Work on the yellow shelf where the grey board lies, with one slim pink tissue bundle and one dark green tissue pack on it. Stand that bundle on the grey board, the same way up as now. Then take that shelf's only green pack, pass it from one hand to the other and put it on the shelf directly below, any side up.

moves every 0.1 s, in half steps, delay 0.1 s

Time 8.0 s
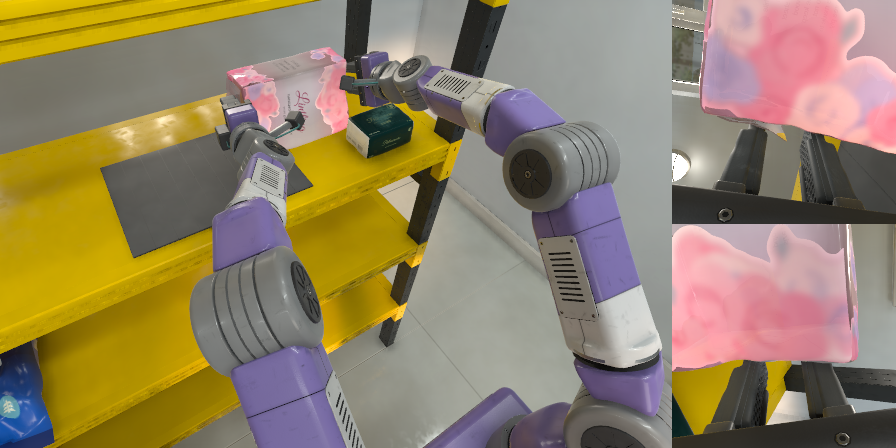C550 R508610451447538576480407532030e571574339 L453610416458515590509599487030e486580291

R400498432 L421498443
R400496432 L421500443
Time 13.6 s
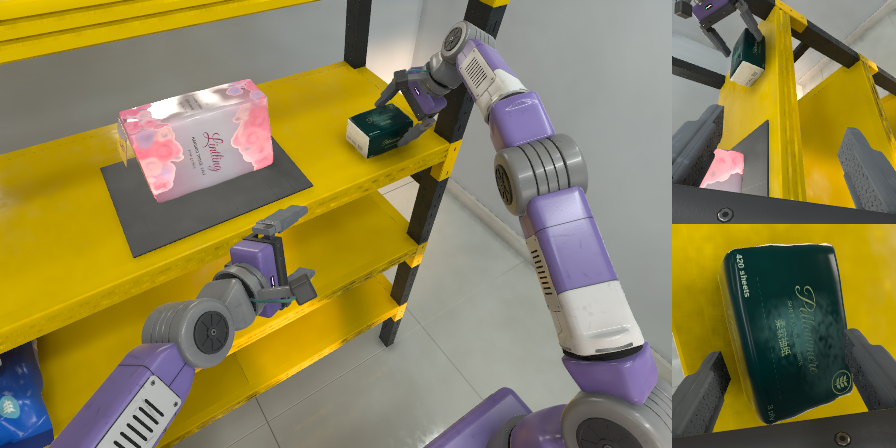C550 R539632440455586523452455575094e577590353 L497619345545535582511589456094e453591225

R491518505
hold
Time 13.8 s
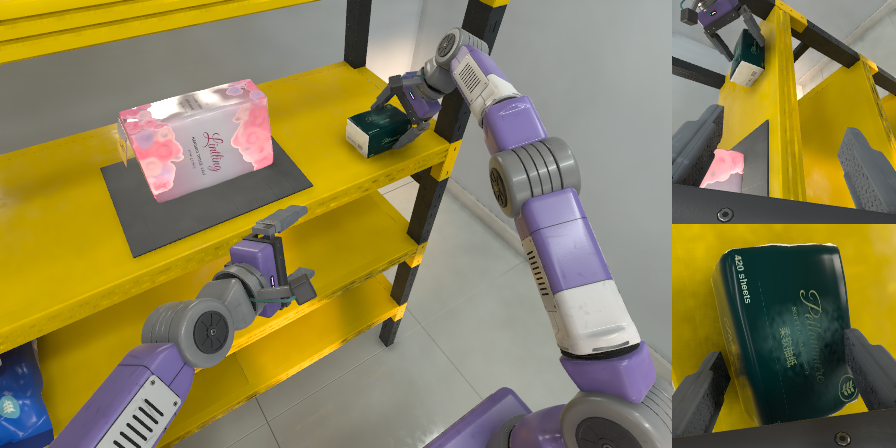C550 R538634440455586523452454575094e576591353 L497619345545536582511589456094e453591225

hold
hold
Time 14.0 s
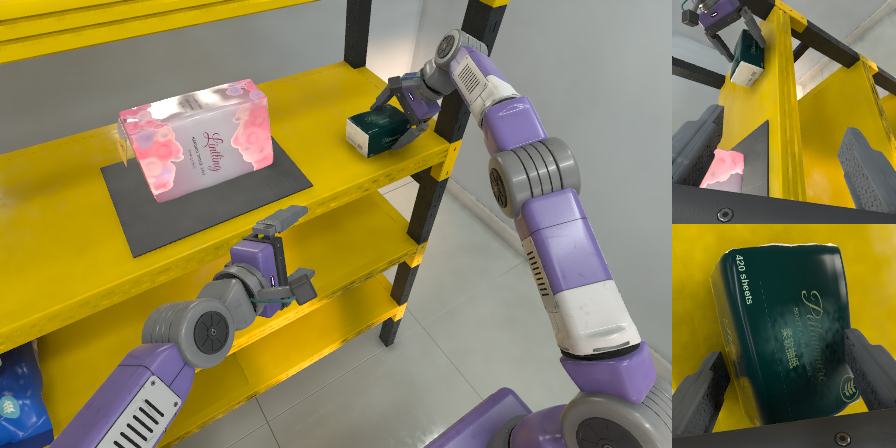C550 R538633440455586524453454575094e576591353 L497619345545535582511589456094e453591225

R500504500498500501460
R500504500498500501460
R502504499499500498460
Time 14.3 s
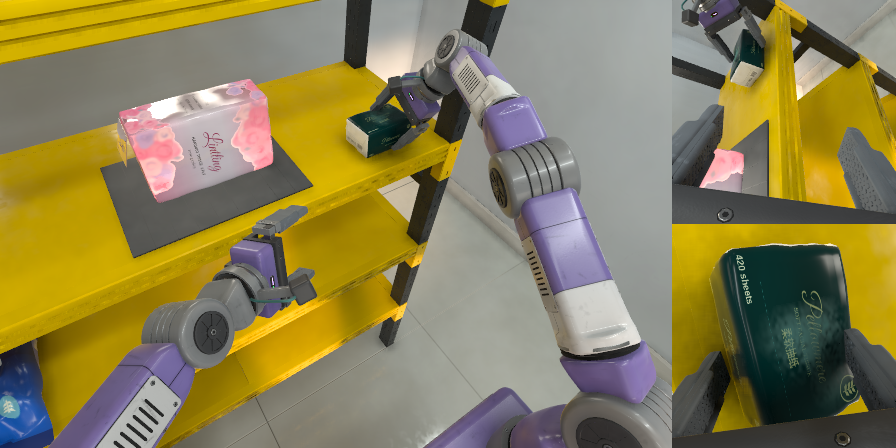C550 R538634440454586524453454575094e576591353 L497619345545535582511589456094e453591225

hold
hold
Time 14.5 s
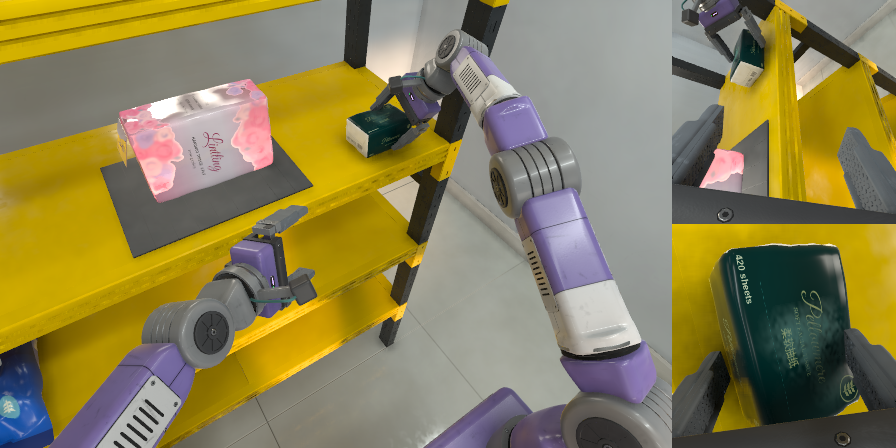C550 R538633440454586524453454575090e576590353 L497619345545535582511589456094e453591225

R500504500497498499490
R500504500497498499490
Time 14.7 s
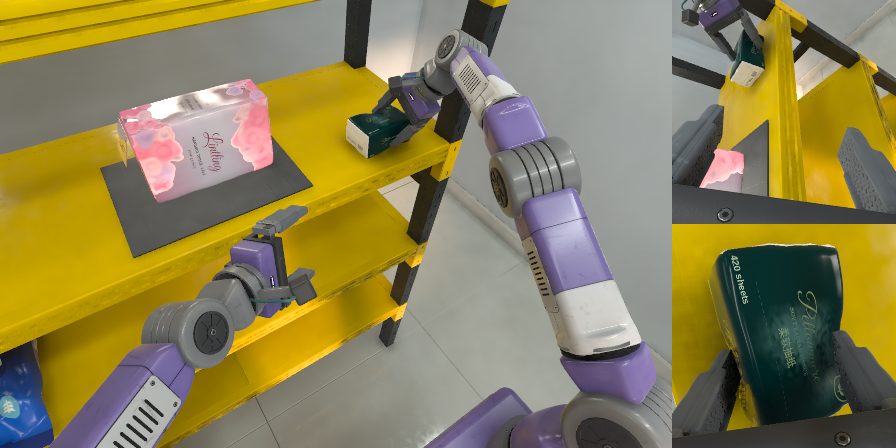C550 R538633440454586524453454575063e577591353 L497619345545535582511589456094e453591225

R502506499499500498490
R499506498499500498490
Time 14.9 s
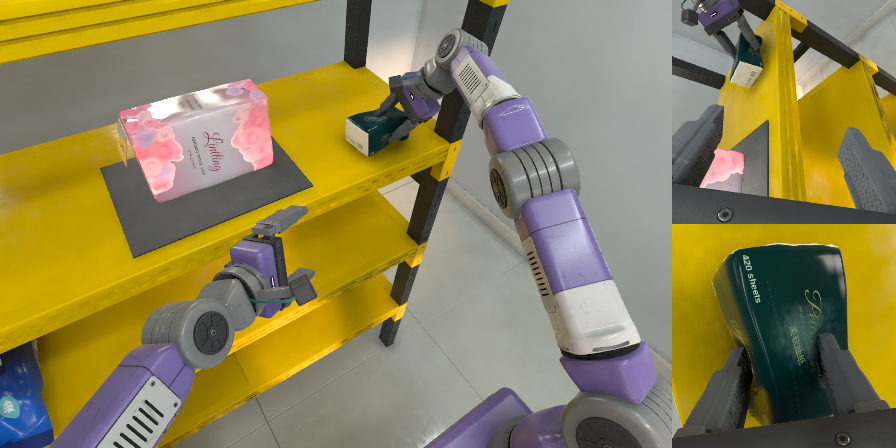C550 R538633441454586523452454575064e576591353 L497619345545535582511589456094e453591225

R499504498499500498490
R500504500497500499490
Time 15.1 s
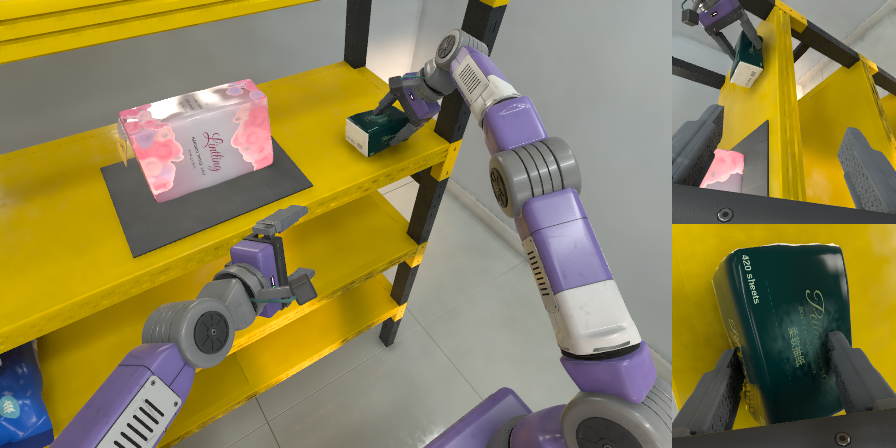C550 R538633440454586524452454575056e576591353 L497618345545535582511589456094e453591225

R501504502498500501490
R500506500500500500490
